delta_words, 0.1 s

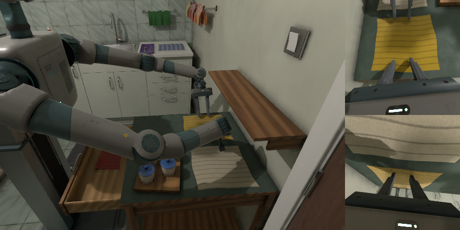R 198 653 805, 2 72 70, -100 0 3, 50. L 187 654 1007, 9 85 -52, -99 0 -16, 50. Base. Camera 1437, -1 54 84, 100 2 0

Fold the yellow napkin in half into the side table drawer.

R left 1 down 3 away 2 L down 3 near 2
